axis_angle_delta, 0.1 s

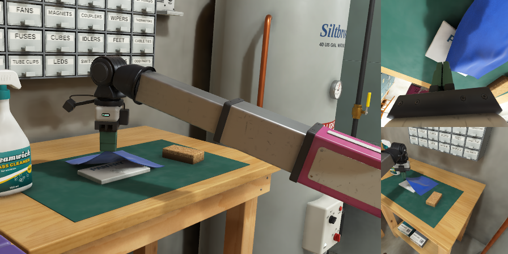R 764 234 944, -1 0 -100, 69 -72 -1, 1. Camera -52 876 1221, 64 -74 -21, -75 -66 6

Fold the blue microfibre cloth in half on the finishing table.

position: 0.0 -0.1 0.0; gripper: 0.4
